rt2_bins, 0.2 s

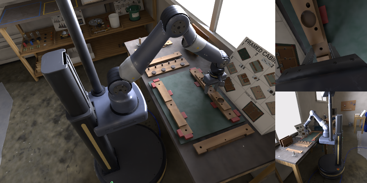R 555 -76 36, -1 1 -100, -100 2 1, 50. Base. Camera 5 -637 846, 14 66 -74, 94 -32 -10

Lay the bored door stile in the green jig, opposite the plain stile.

0 129 128 128 128 128 128 163 128 128 128
